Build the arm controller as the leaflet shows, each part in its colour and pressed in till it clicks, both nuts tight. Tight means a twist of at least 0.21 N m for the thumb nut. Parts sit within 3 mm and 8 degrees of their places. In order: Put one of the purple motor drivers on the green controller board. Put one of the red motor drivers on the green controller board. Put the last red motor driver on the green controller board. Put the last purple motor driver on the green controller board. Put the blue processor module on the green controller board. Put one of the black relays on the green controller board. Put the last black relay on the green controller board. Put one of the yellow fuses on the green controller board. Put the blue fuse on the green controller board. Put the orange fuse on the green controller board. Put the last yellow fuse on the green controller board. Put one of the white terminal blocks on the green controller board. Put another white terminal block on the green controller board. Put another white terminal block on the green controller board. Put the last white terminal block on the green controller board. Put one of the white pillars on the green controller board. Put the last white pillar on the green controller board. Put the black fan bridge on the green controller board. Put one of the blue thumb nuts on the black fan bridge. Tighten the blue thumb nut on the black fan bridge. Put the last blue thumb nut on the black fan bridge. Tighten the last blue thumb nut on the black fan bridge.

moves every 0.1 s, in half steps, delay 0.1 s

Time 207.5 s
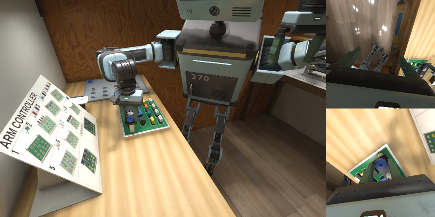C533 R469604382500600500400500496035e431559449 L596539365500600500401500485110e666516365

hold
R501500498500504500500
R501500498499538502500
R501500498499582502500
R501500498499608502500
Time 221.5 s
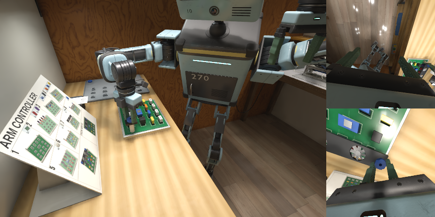C533 R469604382500600500576500435030e431559450 L596539365500600500401500485110e666516365

R502500501500602500500e501498498
R503500499500584500500
R503500499500564500500
R503500499500554500500
R503500499500550500500
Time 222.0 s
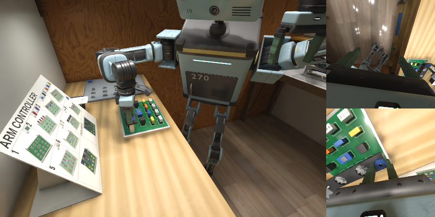C533 R469604382500600500503500400029e431559449 L596539365500600500401501485110e666516365

R503498499500534500500
hold
hold
R503498499500500500511
hold
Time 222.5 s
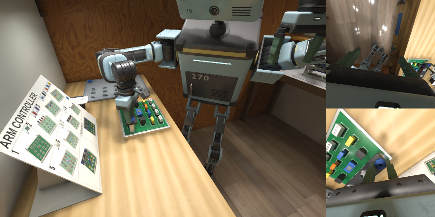C533 R469604382500600500477500403029e431560449 L596539365500600500401501485110e666516365

R501500498500498500500
R500500500
R500500500500496500500
R500500500500464500500e498492499
R500500500500424500500
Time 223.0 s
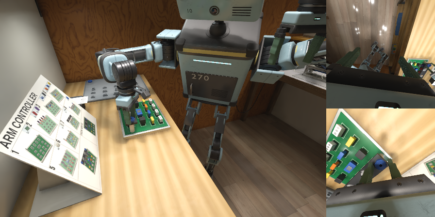C533 R469604382500600500479500402040e431560449 L596539365500600500401500485110e666516365

R499500502501402498500
R498498499501396498500
R500502500501396498500
R500500500500396500500e500492500
R500500500500396500500
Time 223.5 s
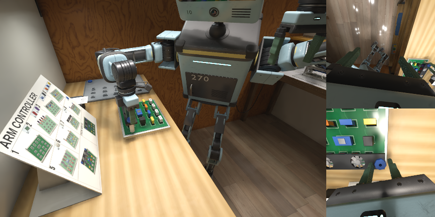C533 R469604382500600500561500420040e431560449 L596539365500600500401500485110e666517365

R500500500501396498500
R500500500501398498500
R500500500501396498500
R500500500501396498500
R500500500501396498500e500492500
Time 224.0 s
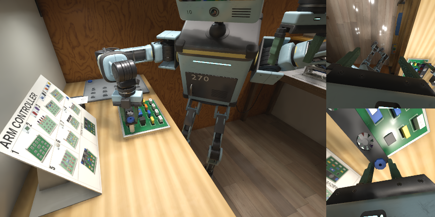C533 R469604382500600500600500507040e431559449 L596539365500600500401500485110e666517365

R500500500500396500500
R500500500498398499500
R500500500501398498500
R500500500501400498480
R500500500501432498500
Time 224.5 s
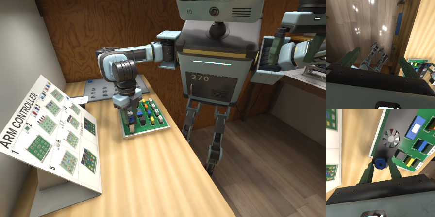C533 R469604382500600500550500587040e431559449 L596539365500600500401500485110e666517365

R500500500500472500500
hold
R498500499500502500500
R498500499500520500500
R498500499500542500500
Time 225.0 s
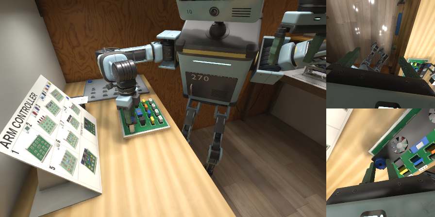C533 R469604382500600500521500598030e431559449 L596539365500600500401500485110e666516365

R498500499500552500500
R500500500499554502500e500494500
R500500500499554502500
R500500500499554502500
R500500500499554502500
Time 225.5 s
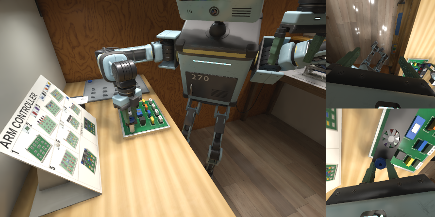C533 R469604382500600500562500579030e431558449 L596539365500600500401500485110e666516365

R499500502499554502500
R499500502499554502500
R499500502499554502500
R500500500501556503500
R500500500501554503500e500496500
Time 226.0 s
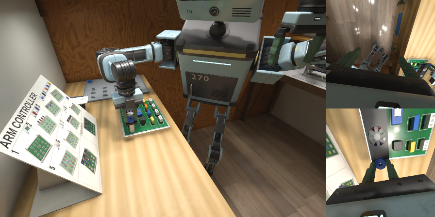C533 R469604382500600500592500538030e431559450 L596539365500600500401500485110e666516365

R501500503499542502500
R500500500500484500500
hold
hold
hold
